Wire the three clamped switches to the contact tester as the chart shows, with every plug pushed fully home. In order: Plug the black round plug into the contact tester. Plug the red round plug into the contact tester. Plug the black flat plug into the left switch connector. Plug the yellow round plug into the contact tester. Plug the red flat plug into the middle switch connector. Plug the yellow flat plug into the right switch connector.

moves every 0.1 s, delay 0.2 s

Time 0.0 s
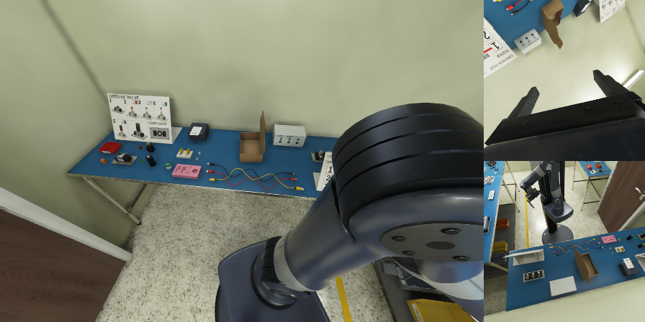C547 R579592307468516594409468475110e535528269

hold
B501496497
B503487489
B505475478
B506463467
B507454458
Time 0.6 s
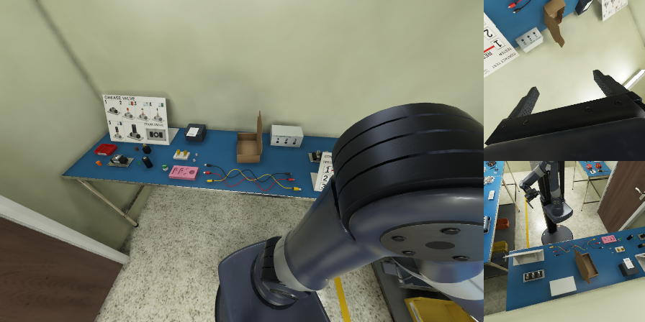C547 R579591307469516594409468475110e536528269

B509446451
R501500501 B510441447
B510438445
B510438445
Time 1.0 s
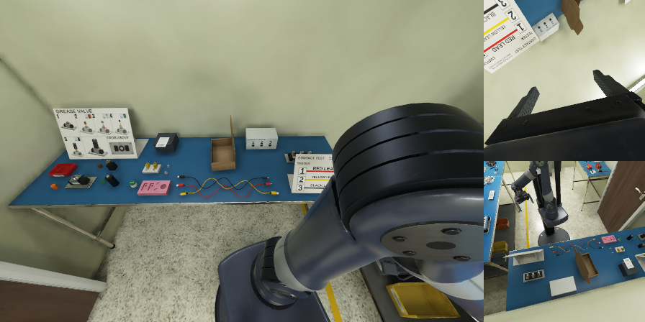C547 R579592307468516594409468475110e535528269

B509442448
B508447453
B507457461
B506466469
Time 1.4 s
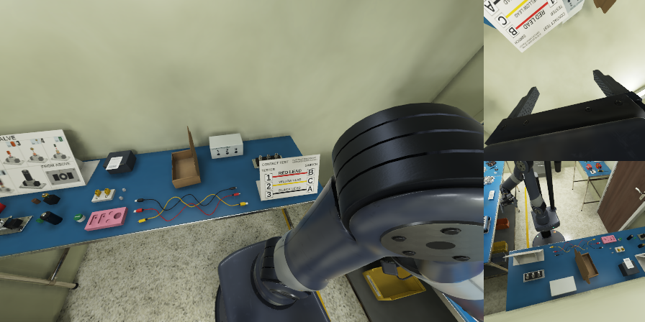C547 R579592307468516593409468475110e535528269

B504478480
B502491492
hold
hold
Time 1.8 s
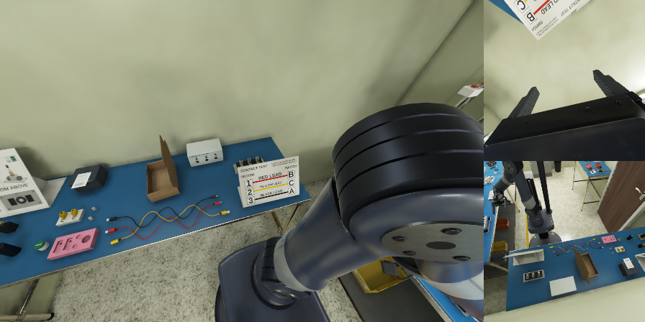C547 R579592307468516593409468474110e534528269

hold
hold
R496502503498498501495
R491504505496495502489
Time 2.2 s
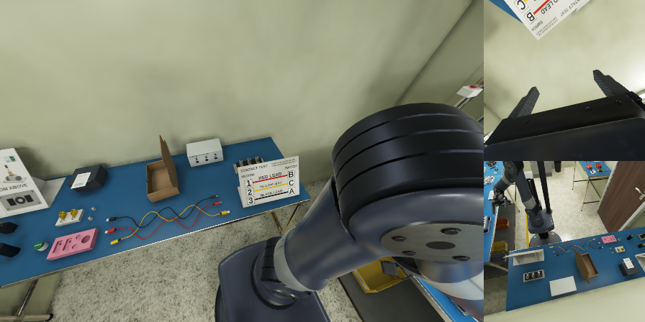C547 R579592307468516594409468475110e535528269

R485507507493491503500
R479511509490487503494
R473515511486483503500
R468518512483480503495
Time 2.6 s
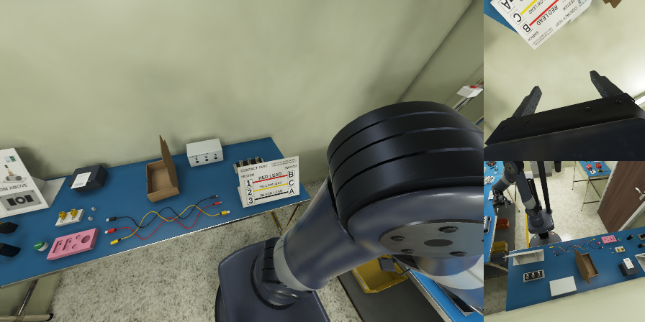C547 R573595310456523587414461466094e534528270

R466519511482478502500
R467520510481478500494
R468521508481478497500
R468521507482478495495
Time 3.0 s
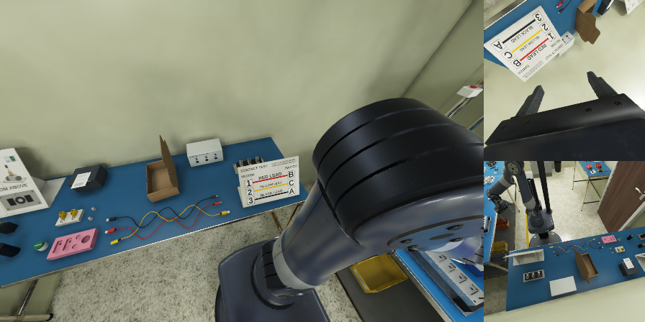C547 R558603315431542559429448453083e532528271

R469520507483479494500
R469520508484479492495
R470520509485479489500
R469520509487478487494
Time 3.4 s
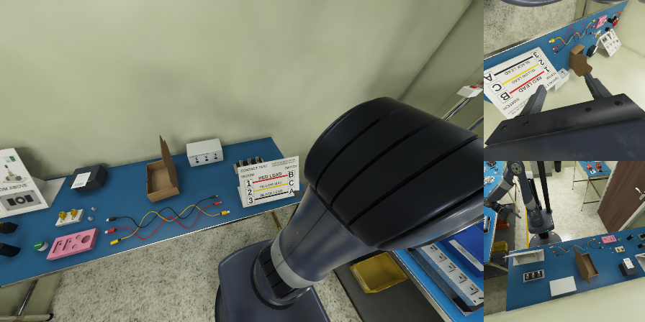C547 R544613318422560520440441446073e531528271

R470520510489478486500
R472521512490478485495
R472520513493479484500
R471519513495478483494
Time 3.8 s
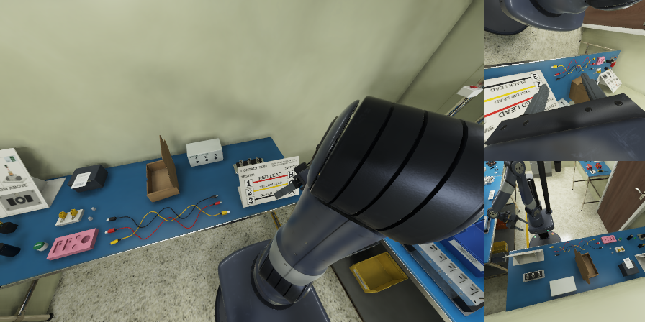C547 R531622323437575483447442438061e532528275

R471519513497478483500
R473521514500478483495
R472521515503478483500
R469521516505478484495
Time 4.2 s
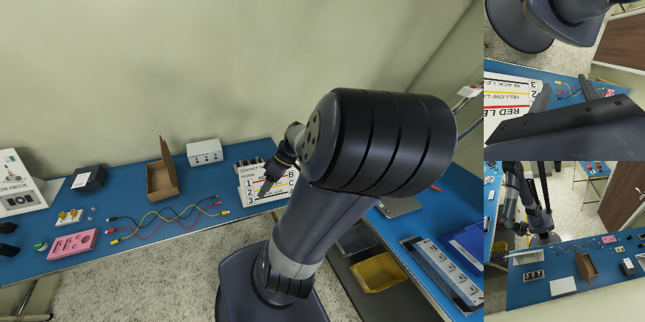C547 R519631328468587462457451424050e531529283

R468521518507478485500
R468522519509477486494
R466523520511477488500
R463522520512477490495
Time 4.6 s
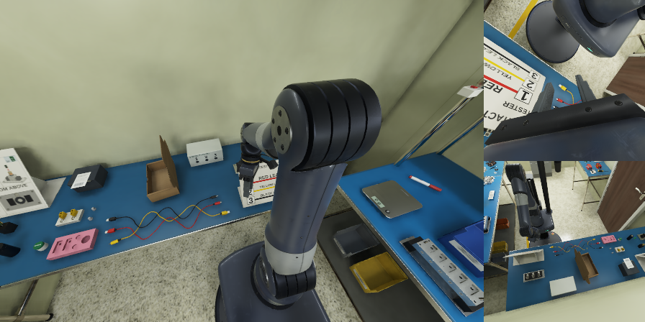C547 R505640336503594466476468408039e522531294

R461522520513477491500
R458524521514477493500
R459526520513480496500
R463528518511483498500
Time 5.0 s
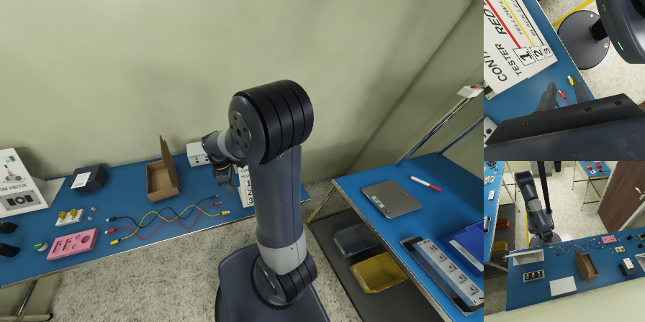C547 R487650345526596490508488401034e508536301

R469531516508487499500
R476534514505492500503
R482533511502496501500
R487530507501499501495
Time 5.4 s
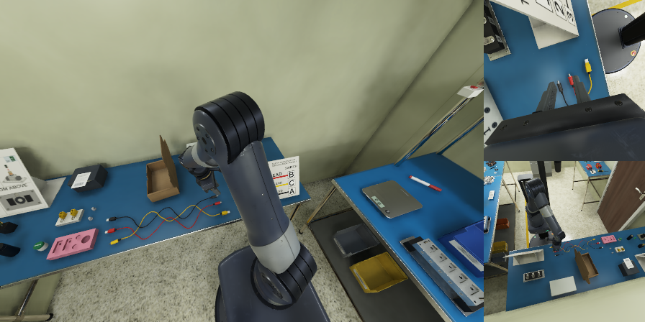C547 R473664353529595507527499404038e494544308

R493522503
R497514501
R499506501
hold
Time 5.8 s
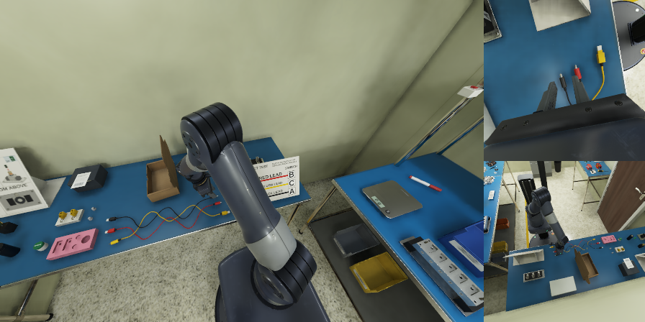C547 R469674355529595508528500404033e488551313

hold
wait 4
R502499499
hold
R502499500
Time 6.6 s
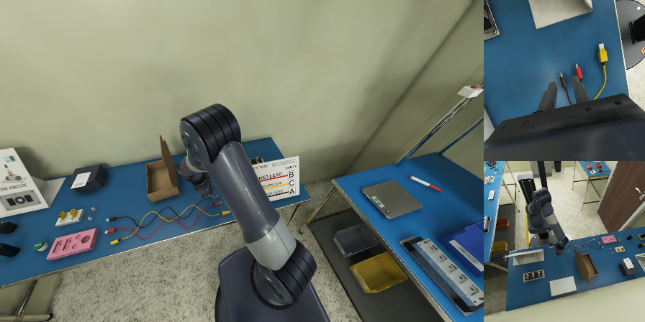C547 R469675355528596508528500404033e488551314

hold
hold
R498501500501500497490
R495504501502500494500
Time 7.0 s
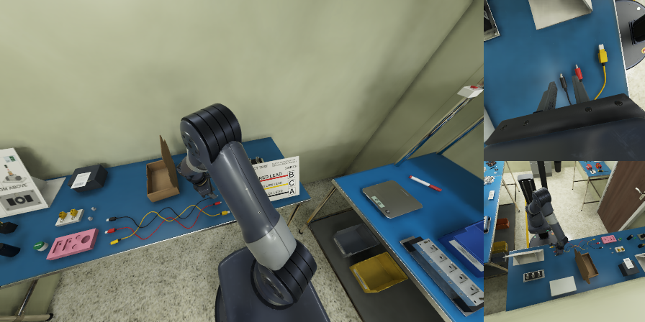C547 R469675355528596508528500404033e488551314

R494509503502499492500
R497513503502499491500
R500516502502500494500
R503518501
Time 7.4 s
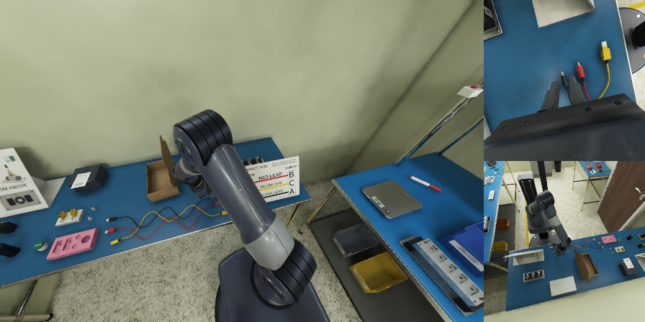C547 R467679356539591511529499404023e481557315

R504514500
R503508500
hold
hold
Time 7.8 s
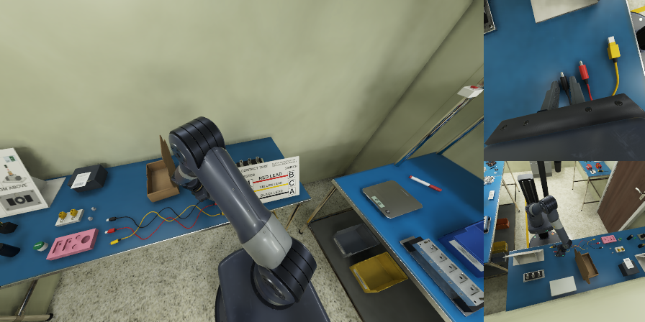C547 R467685356541591512529500404023e478561318

hold
R501500500500499500478
hold
hold
hold
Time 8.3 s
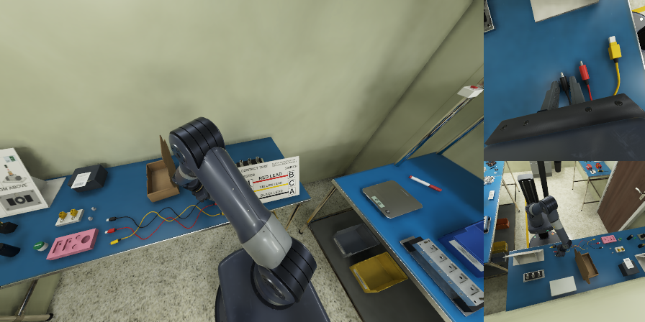C547 R467685357541591512529500404016e478561318

hold
hold
hold
hold
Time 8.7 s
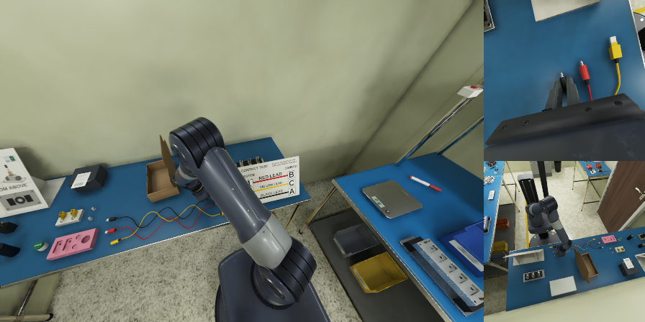C547 R467685357541591512529500404012e478561318

R503495501
R506491503
R510487506499497501500
R512484510498492502500
R511483514498488503500
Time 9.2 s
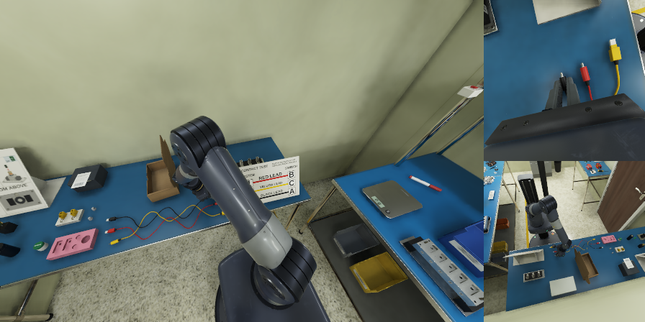C547 R469683357540591512530499405011e481558317

R508485517498484503500
R505487518497482503500
R504489520497482503500
R502491521498482503500
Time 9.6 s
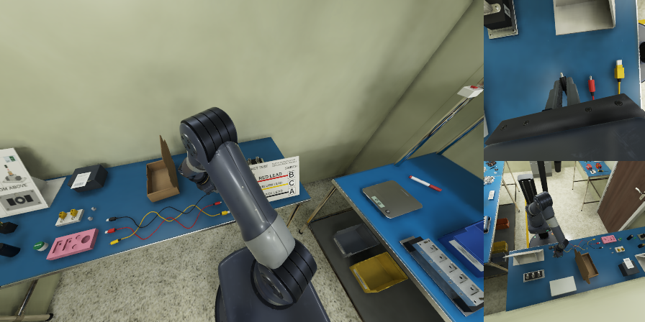C547 R473676364533593516549498413011e488553317

R500494521499482503500
R500497521499482503500
R500499521499481502500
R499499522500481502500
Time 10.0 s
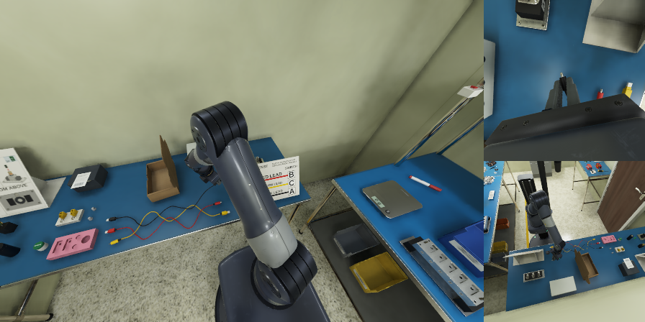C547 R473673373524595521571498430011e493552319

R498498522501482502500
R498498523501482501500
R497498523501481501500
R496497523502481501500
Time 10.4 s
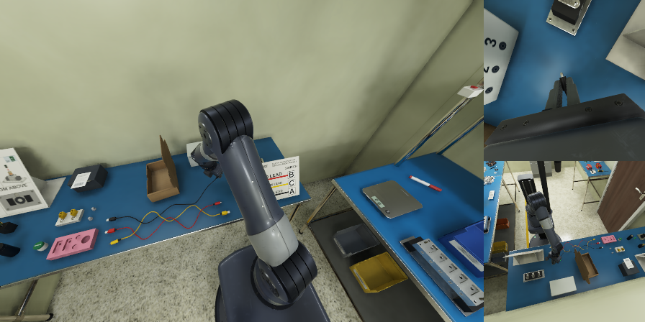C547 R472673383515595527588500453011e495553322

R497496521502481501500
R498496521502482501500
R498497521503482501500
R498500521504481500500
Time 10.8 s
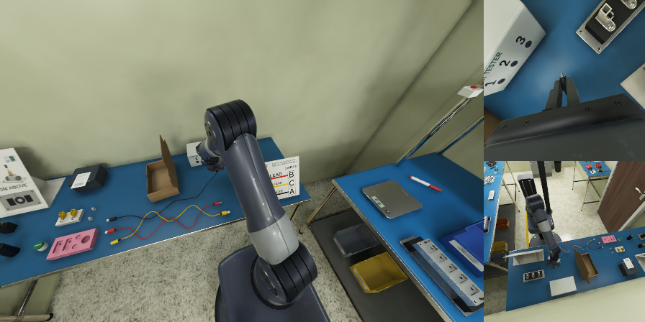C547 R470672393505595532598501480011e498554326

R497503520504481500500
R497505518504482500500
R497508516505483499500
R496510514504487500500
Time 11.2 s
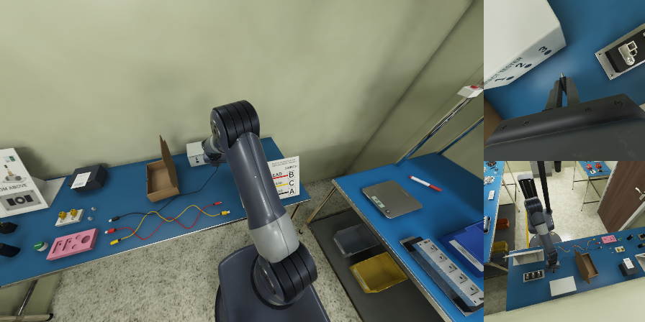C547 R469672403495593537600502508011e499557330

R496510513503490500500
R497507510
R498504505501498500500
R500501502
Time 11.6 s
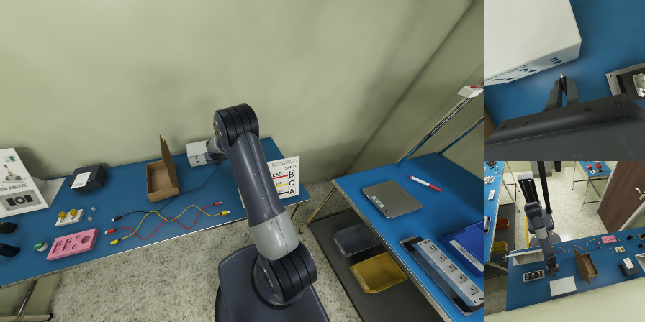C547 R467677409489591540596500526011e499562334

hold
hold
hold
hold
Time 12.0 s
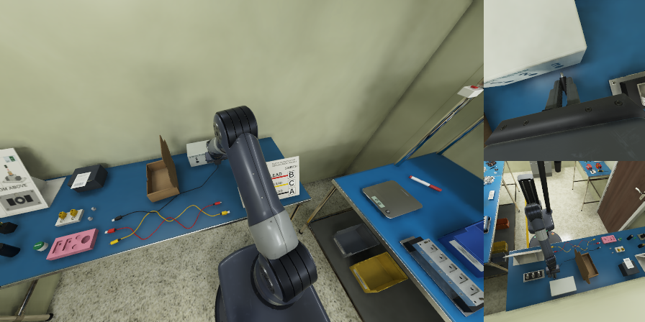C547 R467678410489591540596500527011e499563334

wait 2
R499499501
R499499503
R499499504
R499499504
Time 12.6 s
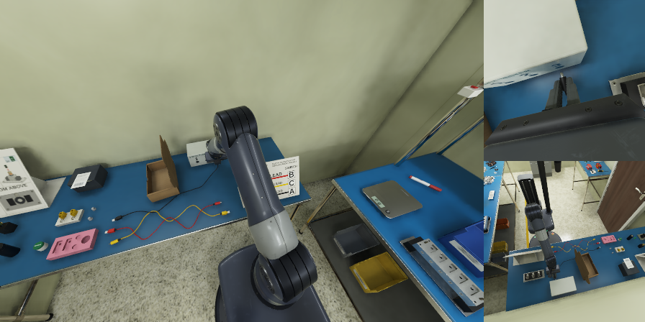C547 R466678411489591540596500527011e499563335

R500499504
R500499504
R500499504
R500500504
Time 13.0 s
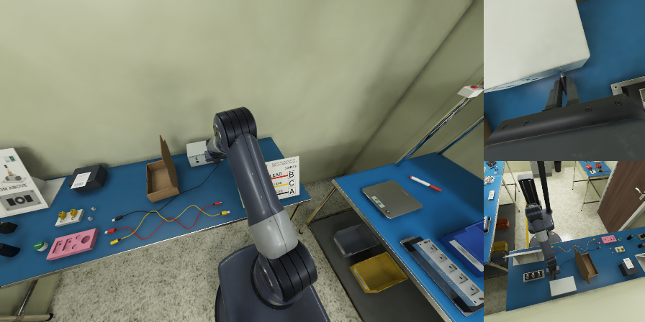C547 R466678413489591540596500527011e498564336

R500500505
R500500505
R499500506
R499500506
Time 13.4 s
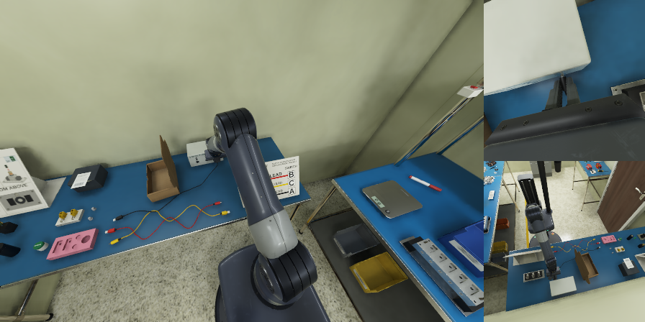C547 R465678414489591540596500527011e498565337

R499500507
R499500506
hold
hold
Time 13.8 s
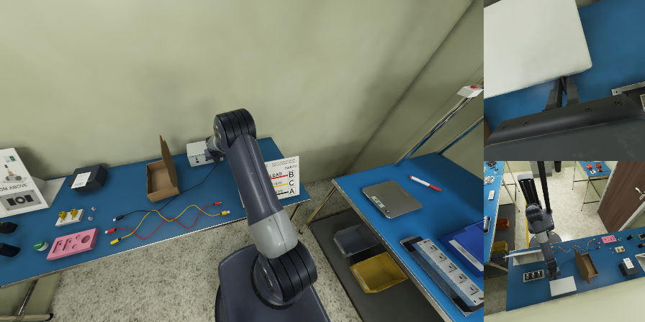C547 R465678415489591539596500527011e498566337

R500500502
R501500501501500500515
R501500501500500500513
R501500500
hold
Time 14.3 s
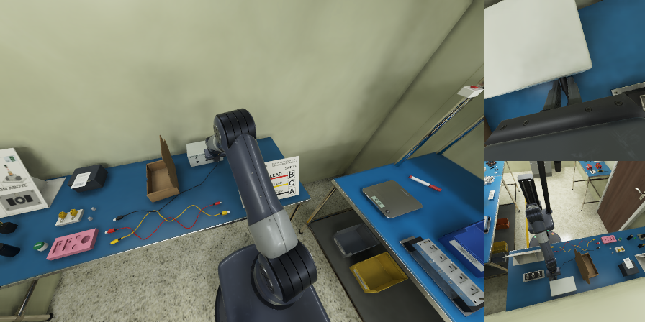C547 R465678415489591540596500527025e498566337

R501498498
R501494497
R502489495
R502482490500502501504
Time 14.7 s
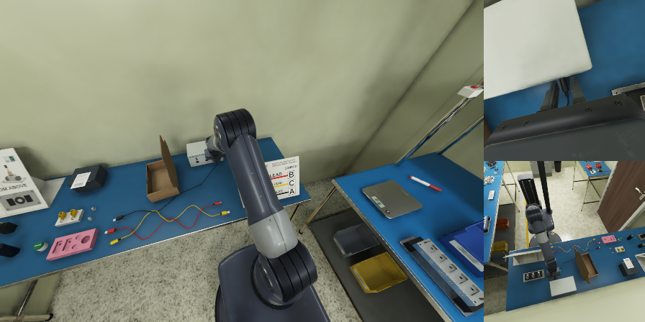C547 R465677415489591540596500527024e498565336

R502478484499506501500
R503476478497511500500
R505476474496515500500
R505480470495520501500
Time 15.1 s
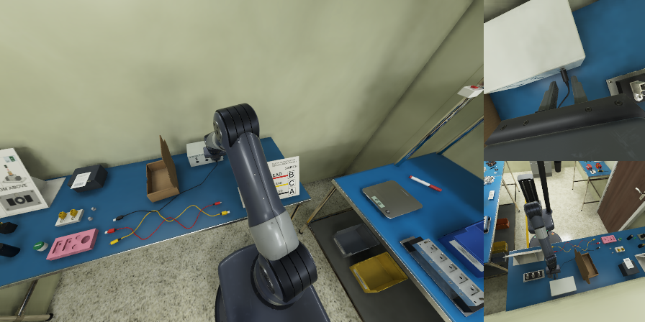C547 R466668409492592539598501518028e499558330

R503485467495523501500
R503490465495525500503
R503493464496525499500
R503498464497525499497
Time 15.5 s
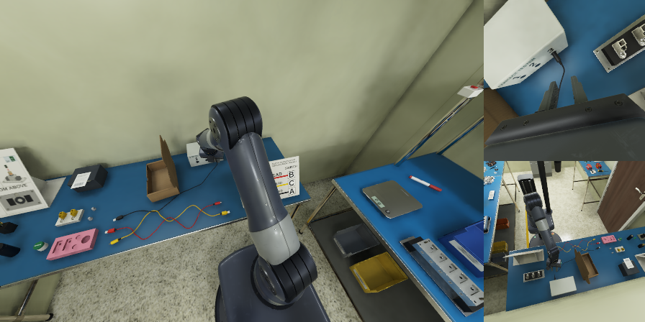C547 R467662395503594533599502485031e499550321

R503502464498525499497
R504505464498525499500
R505505463499525498500
R505505462500525497500
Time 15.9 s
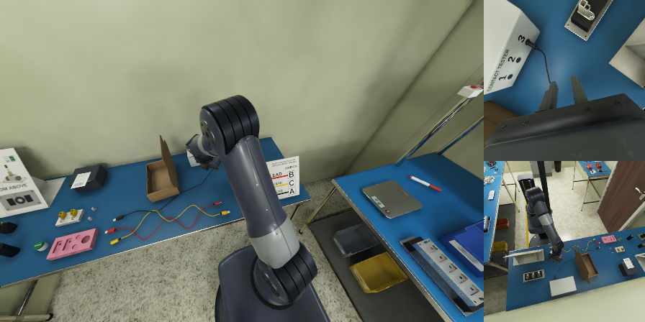C547 R468662379516595526586500449028e496547315

R504506462501525497500
R503506463502525497505
R503507464503524497503
R504509465503523497500
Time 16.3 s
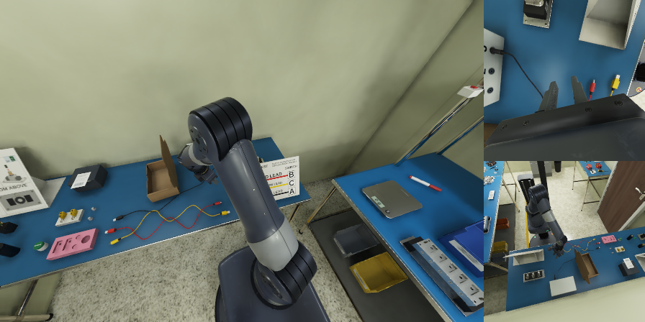C547 R469665363529594520561498421033e492547310

R504511468503521496500
R502513475502516497500
R501515483502510498500
R501514491501505499500
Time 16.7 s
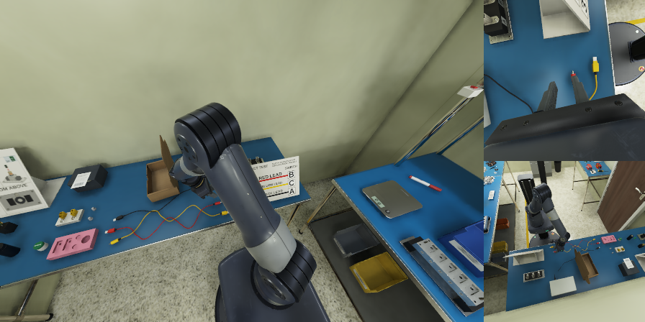C547 R470670349539591514534499406031e486548308

R501510497500502500500
R501505500
R501501500
hold
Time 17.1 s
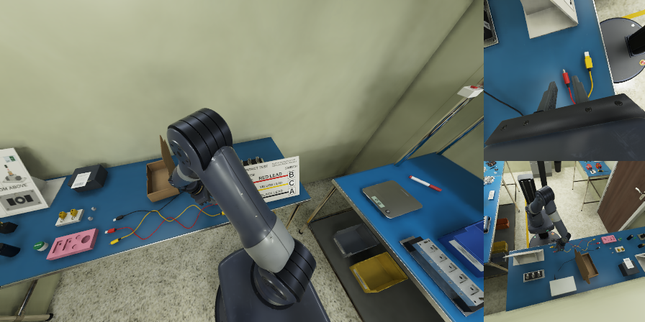C547 R471675347541591512530500405031e483551309

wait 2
R503506500500500500491
R505513500
R507518500
R507521501
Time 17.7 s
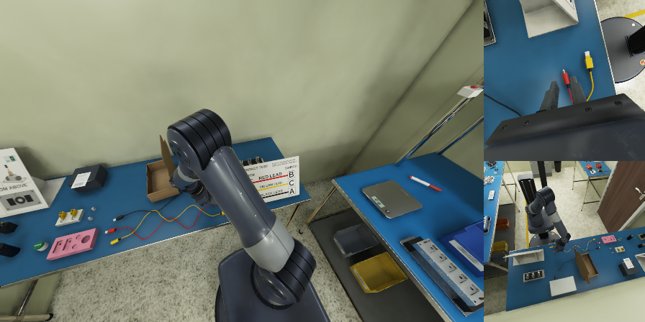C547 R471677347541591512530500405022e482553311

R504516501
R502510500
hold
hold
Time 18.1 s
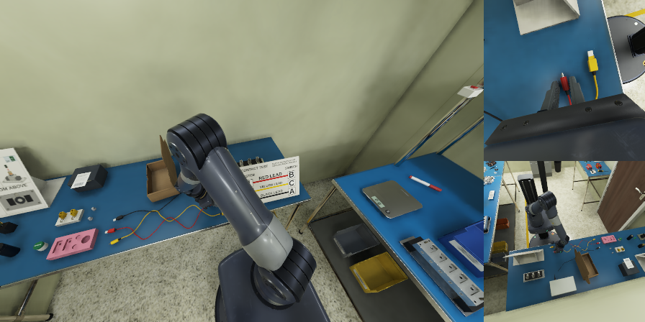C547 R473685348541591512530500405022e480557314

hold
R501499500500499500478
hold
hold
R501500499
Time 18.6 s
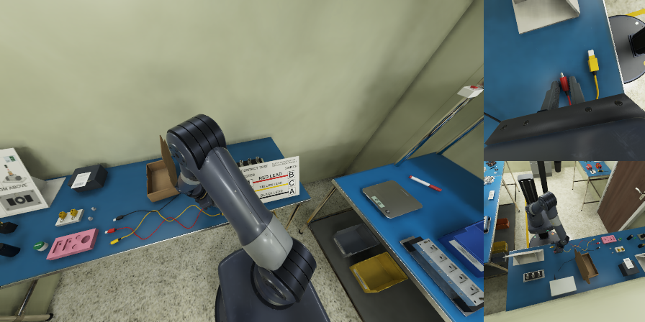C547 R473685348541591513531500405018e480557314

hold
hold
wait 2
R501496500
R502491501500499501500
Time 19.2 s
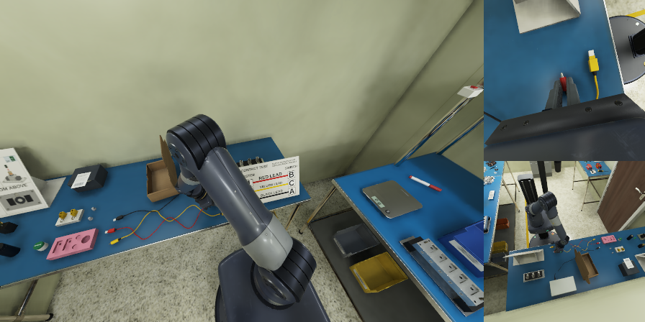C547 R473685348541590513531500405011e480557314

R501485505499496502500
R500482510498492502500
R499483514498487502500
R497486516497484503500
